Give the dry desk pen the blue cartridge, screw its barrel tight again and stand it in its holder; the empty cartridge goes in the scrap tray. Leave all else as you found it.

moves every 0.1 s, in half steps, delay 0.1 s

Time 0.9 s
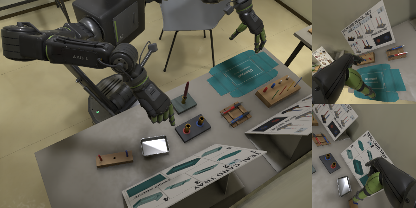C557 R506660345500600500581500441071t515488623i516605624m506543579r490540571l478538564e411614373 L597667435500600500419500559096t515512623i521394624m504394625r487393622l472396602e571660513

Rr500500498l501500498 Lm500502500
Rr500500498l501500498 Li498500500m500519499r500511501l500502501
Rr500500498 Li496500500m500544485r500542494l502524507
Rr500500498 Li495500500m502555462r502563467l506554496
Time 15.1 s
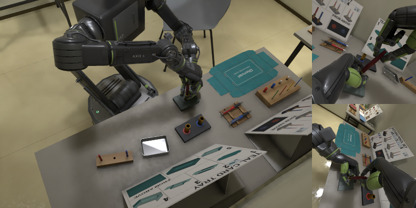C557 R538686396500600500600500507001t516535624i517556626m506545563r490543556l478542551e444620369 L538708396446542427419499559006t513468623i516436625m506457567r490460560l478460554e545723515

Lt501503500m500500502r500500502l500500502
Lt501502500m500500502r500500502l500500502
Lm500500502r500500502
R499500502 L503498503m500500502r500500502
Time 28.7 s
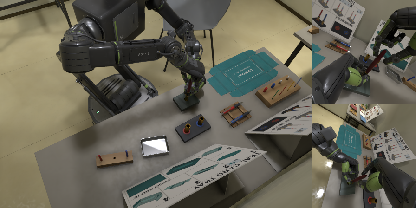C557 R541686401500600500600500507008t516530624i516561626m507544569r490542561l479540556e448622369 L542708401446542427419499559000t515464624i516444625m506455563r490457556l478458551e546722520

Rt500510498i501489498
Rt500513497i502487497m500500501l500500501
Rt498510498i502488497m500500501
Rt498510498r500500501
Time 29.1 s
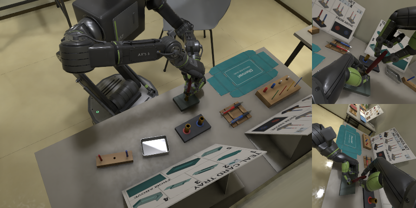C557 R541686401500600500600500507001t516534623i516557625m507544570r490542563l479540557e448622369 L542708401446542427419499559000t515464624i516444625m506455563r490457556l478458551e546722520

Ri503489496
Rt498511497m500500501
Rt498512497i503489496
Ri503488496l500500501
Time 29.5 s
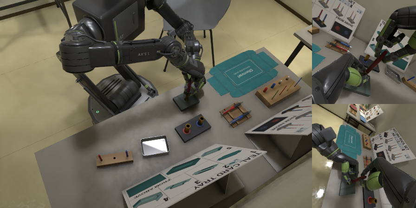C557 R541686401500600500600500507001t515535624i518556626m507544571r490542564l479540557e448622369 L542708401446542427419499559000t515464624i516444625m506455563r490457556l478458551e546722520

Rt499512497
hold
Rt500508499i500492498
Rt495496502i504504502
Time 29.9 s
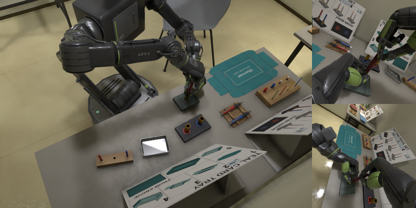C557 R541686401500600500600500507000t512542623i522548624m507544572r490542564l479540558e448622369 L542708401446542427419499559000t516464624i516444625m506455563r490457556l478458551e546722520

Rt492494501i505506501
Rt493493500i505507501
Rt498493500i501507501
Rt505493500i495507500
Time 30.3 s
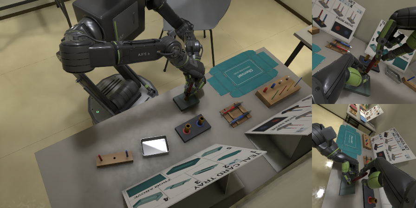C557 R541686401500600500600500507000t505538624i526553625m507544572r490542564l479540558e448622369 L542708401446542427419499559000t516464624i516444625m506455563r490457556l478458551e546722520

Rt510494500i490506500
Rt511496500i490504500
Rt507501500i494499500
Rt504507499i499492499
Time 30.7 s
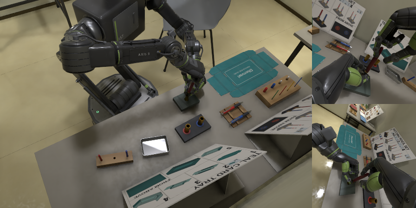C557 R541686401500600500600500507007t513530624i518560625m507544572r490542564l479540558e448622369 L542708401446542427419499559000t516463624i516443625m506455563r490457556l478458551e546722520

Rt501512498i501488498
Rt499511497i502488497
Rt498507498
Rt498505499
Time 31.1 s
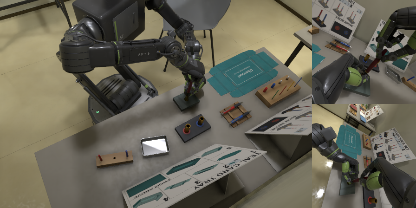C557 R541686401500600500600500507000t517539623i517551624m507544572r490542564l479540558e448622369 L542708401446542427419499559000t516463624i516443625m506455563r490457556l478458551e546722520

Rt498505499i502495498
Rt497506499i502494498
Ri503494498 Lt499491497
Rt497507499
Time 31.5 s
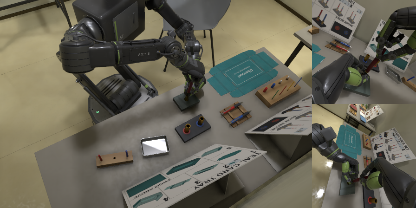C557 R541686401500600500600500507000t515540623i519551624m507544572r490542564l479540558e448622369 L542708401446542427419499559000t516463624i516443625m506455563r490457556l478458551e546722520

Ri502493498
Rt499507499i501493498
Rt495496501i503503501
Rt493494501i504505501
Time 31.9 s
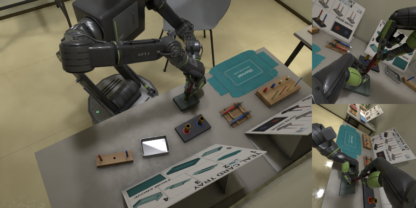C557 R541686401500600500600500507000t511543623i522548624m507544572r490542564l479540558e448622369 L542708401446542427419499559000t516463624i516444625m506455563r490457556l478458551e546722520

Rt493493501i505507502
Rt497494500i503506501
Rt503493500i498506500
Rt509493500i492506500
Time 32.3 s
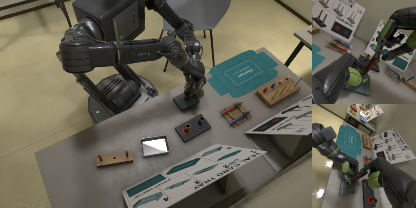C557 R541686401500600500600500507000t504537624i527555626m507544572r490542564l479540558e448622369 L542708401446542427419499559000t515463624i516444625m506455563r490457556l478458551e546722520

Rt511495500i489505500
Rt508499500i492501500
R500498500t505505499i497496499
Rt502511498i501490498
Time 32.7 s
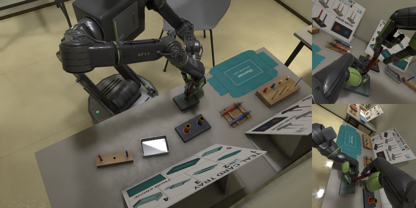C557 R541686401500600500600500507006t515530624i517560625m507544572r490542564l479540558e448622369 L542708401446542427419499559000t516462624i516443625m506455563r490457556l478458551e546722520

Rt501512497i501488497
Rt498509498i501491498
hold
Rt498505499
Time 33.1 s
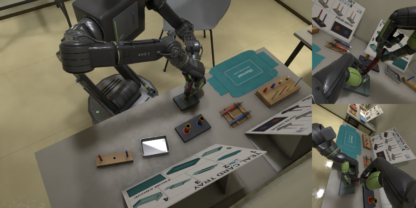C557 R541686400500600500600500507000t516540623i517551624m507544572r490542564l479540558e448622369 L542708401446542427419499559000t516462624i516443625m506455563r490457556l478458551e546722520

Rt498505499i502495498
hold
Rt498506498i503494497
Ri502494498
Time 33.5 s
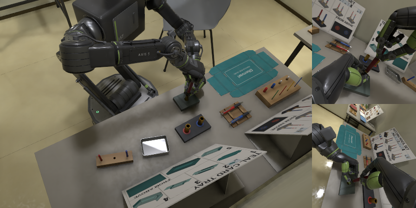C557 R541686400500600500600500507000t515540623i519551624m507544572r490542564l479540558e448622369 L542708401446542427419499559000t515463624i516443625m506455563r490457556l478458551e546722520

Rt498506498
Ri500494498 L501498502
Rt495494501i502505501
Rt494492501i504508501
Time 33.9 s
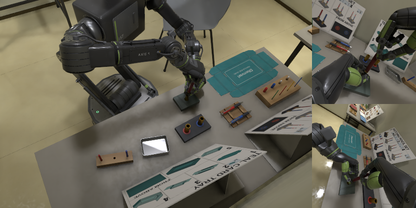C557 R541686400500600500600500507000t513541623i521550624m507544572r490542564l479540558e448622369 L542708401446542427419499559000t516463624i516444625m506455563r490457556l478458551e546722520

Rt495492501
Rt500494501i500506501
Rt504495500i495504500
Rt508496500i493503500
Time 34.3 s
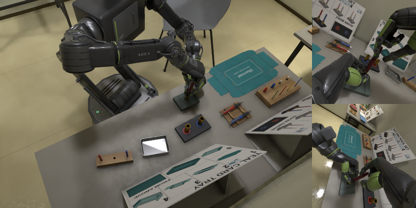C557 R541686400500600500600500507004t509532624i523558625m507544572r490542564l479540558e448622369 L542708401446542427419499559000t516462624i516444625m506455563r490457556l478458551e546722520

Rt507499500i493501500
Rt505503500i497497500
Rt502509499i499492499 Lt498492497i502510496
Rt501513497i501488497
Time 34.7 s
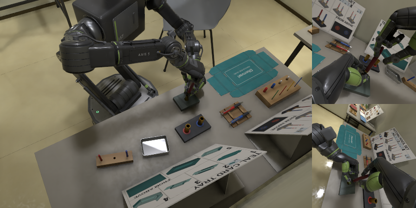C557 R541686400500600500600500507004t516532624i516558625m507544572r490542564l479540558e448622369 L542708401446542427419499559000t516462624i516444625m506455563r490457556l478458551e546722520

Rt498510497i501490497
hold
Rt498504499
hold
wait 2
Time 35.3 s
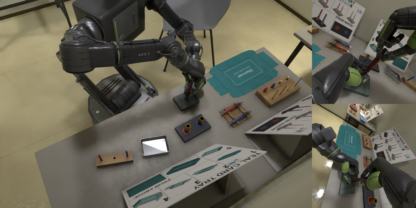C557 R541686400500600500600500507000t515540623i517551624m507544572r490542564l479540558e448622369 L542708401446542427419499559000t515463624i516444625m506455563r490457556l478458551e546722520

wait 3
Rt501504499i501496499
Rt501498500i500502500
Rt500491501i500508501
Rt500490501i500509501
hold
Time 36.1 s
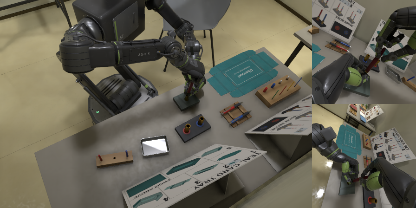C557 R541686400500600500600500507000t516535623i517556624m507544572r490542564l479540558e448622369 L542708401446542427419499559000t515463623i516444625m506455563r490457556l478458551e546722520

hold
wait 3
Rt499501500i499502500m500499502r500499501l500500501
hold
Rt499496500i498508500m500500502r500499501
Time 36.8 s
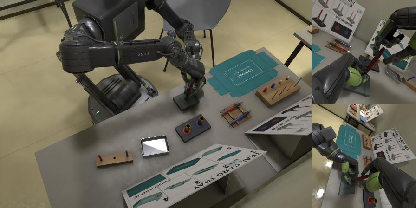C557 R541686400500600500600500507007t516530624i517561625m507544573r490541564l478540558e448622369 L542708401446542427419499559000t515463623i516444625m506455563r490457556l478458551e546722520

Ri498508500r500500501l500499501
Rt500496501r500500501
Ri499501500 Lt500491497i501508498
Ri500499500
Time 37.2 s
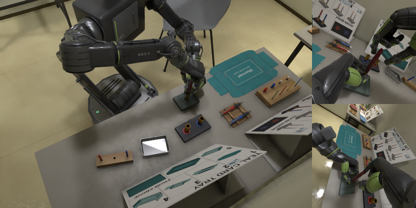C557 R541686400500600500600500507016t515526624i515569625m507544574r490541565l478539560e448622369 L542708401446542427419499559000t514463624i517445625m506455563r490457556l478458551e546722520

R500498500
R502498499
R503498497e503508495
R505498497
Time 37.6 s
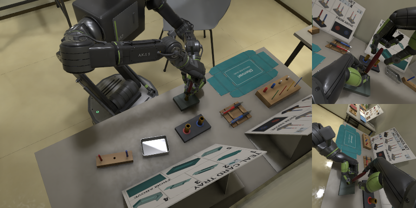C557 R542686400500600500600500507015t515526625i515568625m507544574r490541566l478539560e449622369 L542708401446542427419499559000t515463624i516445625m506455563r490457556l478458551e546722520

R505498495
R503496497
R502496499
hold
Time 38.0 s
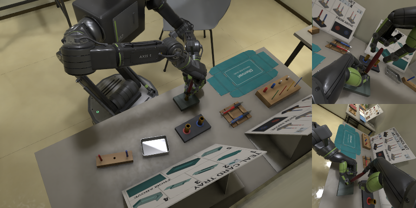C557 R543686399500600500600500507015t515526625i515568625m507544574r490541566l478539560e449623369 L542708401446542427419499559000t515463624i516445625m506455563r490457556l478458551e546722520

hold
R501498504t500503500i500497500e503508495
R502498508t500506499i500496500m500500499
R503498510t500502500i500498500m499500500e505512495
R501496512i500499500e507516494
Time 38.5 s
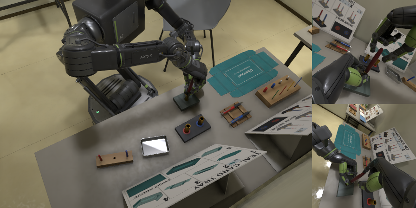C557 R543686399500600500600500507012t515528625i515566625m507544574r490541566l478539560e450624368 L542708401446542427419499559000t515463624i516445625m506455563r490457556l478458551e546721520

R501498510m500500501
R503498510e505510497
hold
hold
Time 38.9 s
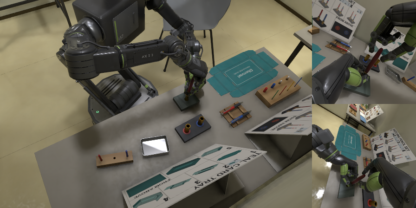C557 R544686402500600500600500507011t515528625i515565625m506544574r490541566l478539560e451627367 L542708401446542427419499559000t515463624i516445625m506455563r490457556l478458551e546722520

hold
Lt501490497
Rt500506500i500495500
hold
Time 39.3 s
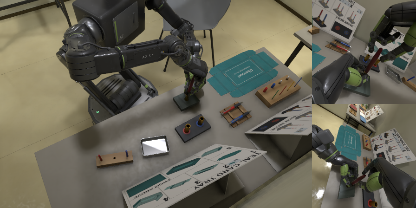C557 R544686402500600500600500507011t515528625i515565625m507544574r490541566l478539560e452627367 L542708401446542427419499559000t515463624i516445625m506455563r490457556l478458551e546722520

Rt500506500i500495500
Rt500506500i501495500
Rt500506499i501495500
Rt500501499
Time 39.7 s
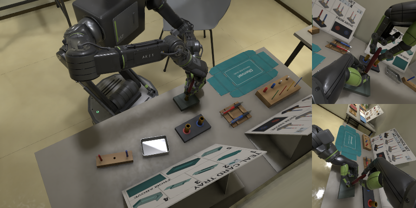C557 R544686402500600500600500507002t515535625i516559626m507544575r490541566l478539560e452627367 L542708401446542427419499559000t515463624i516445625m506455563r490457556l478458551e546722520

Rt500505498i500495498m500500499
Rt501510497i501492497m500500497r500500498l501501498
Rt501514496i501490496r500500497
Rm500500497l501501497
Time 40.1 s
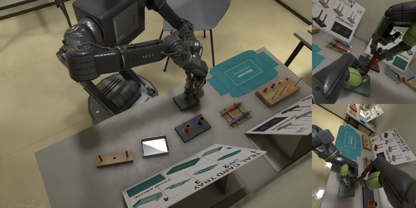C557 R544686402500600500600500507000t515536625i516558625m507544573r490541565l479539559e451627367 L542708401446542427419499559000t515463624i516445625m506455563r490457556l478458551e546722520

Rm500500497r500500497
Ri502490496m500500497r500500497l500500498
Rt502511496m500500497l500500498
Rm500500497r500500497l500500498
hold
Rm500500497r500501497l500501498 Lt501493498i501506498
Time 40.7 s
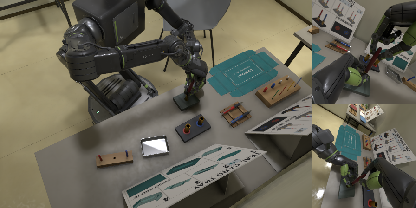C557 R544686402500600500600500507000t515536624i516558625m507544567r490540560l479540554e451627367 L542708401446542427419499559000t515463624i516445625m506455563r490457556l478458551e546722520

Lt500498499i500502499
Rm500500497r500501498l500501498 Lt500501500i500499500
Lt500503500i500497500
Lt500505500i500495500
Rt501511497m500501499r499501499l500501499 Lt500518500i499481500m500502503r500502504l500502504
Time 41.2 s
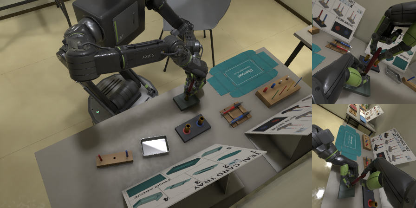C557 R544686402500600500600500507000t515536624i516558625m507544564r490542557l478541552e452627367 L542708401446542427419499559002t515466624i516443625m506455563r490457556l478458551e546722520

Lt500515500i499484500m500503505r500501503l500501503
Lt500510500m500500506r500502507l501502506
Lm500500506r500500504l500501502
Lm500499506r500500504l500500502
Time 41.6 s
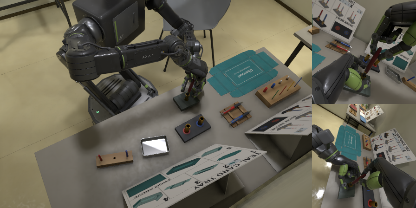C557 R544686402500600500600500507000t515536624i516558625m507545563r490542556l478542551e452627367 L542708401446542427419499559024t515480624i515426625m506457569r490459561l479460555e546722520

Lr500500502l500500502
Lr500500502
Lm500500501
R498498501 L501496504r500501501l500500502
L504492507498500501500r500501501
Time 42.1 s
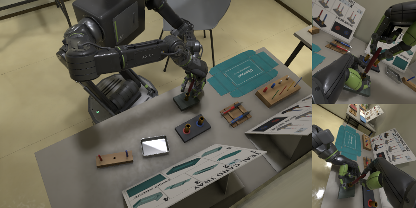C557 R544686402500600500600500507000t515536624i516558625m507545563r489542556l478542551e452627367 L542708401446542427419499559024t515481624i515426625m506457574r490459565l478460558e546722520

R496494501 L507492511494500502500r500501501
R496492501 L507494511491500505500l501501501
R496490499 L508494512486500510500
R494492500 L509496516483500513500
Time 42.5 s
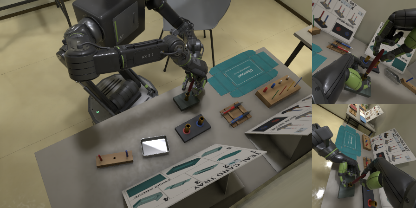C557 R544685402500600500600500507000t515536624i516558625m507545563r489542556l478542551e451627367 L543707402446539425419500559024t515481624i515426625m506457574r490460566l478461560e546722522

R494492500 L509496518481500513500
R496492499 L511496518481500513500
R498490499 L510496516481500513500
R498492499 L510496514481500513500
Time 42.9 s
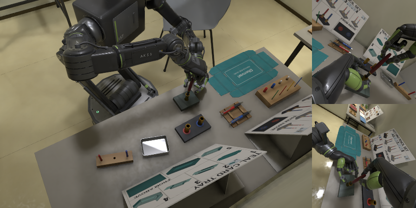C557 R543684401500600500600500507000t515536624i516558625m507545563r489542556l478542551e450626367 L546706406442522421419500559024t515481624i515426625m506457574r490460566l479461560e544723529

R496492499 L508496514481500513500
R494492500 L506494513483500513500
R494492500 L503496512486500510500e507488519
R496492501 L505496509489500507500
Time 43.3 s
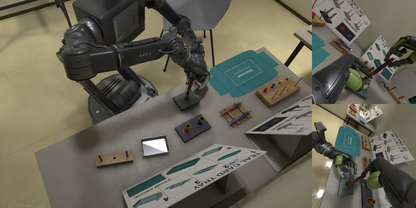C557 R542682401500600500600500507000t515536624i516558625m507545563r489542556l478542551e449626367 L548704409441505419419500559024t515481624i515426625m506457574r490460566l479461560e543723534

Rt502512496i501490497r500501500
R498498501
hold
hold
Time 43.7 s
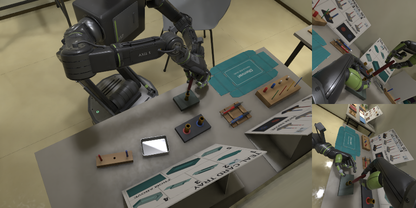C557 R542682401500600500600500507000t515537624i516558625m507545563r490543556l478542551e449626367 L549704410441500419419500559024t515481624i515426625m506457574r490460566l479461560e545721536

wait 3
L498498499
hold
L498498501
hold
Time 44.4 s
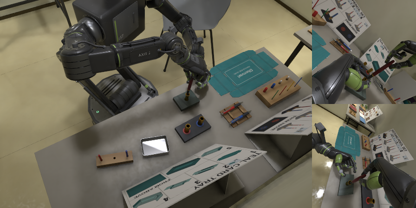C557 R542682401500600500600500507000t515537624i516558625m507545563r490543556l478542551e449626367 L548704409441500419419500559024t515481624i515426625m506457574r490460566l479461560e545721535

hold
Lt500501501i500498501m500500501
Lt500507502i501490502m499499512
Lt500518502i504481502m498490532
Lt500526499i507474498m499461546
Lt500524497m501441537
Li505488497m502455518
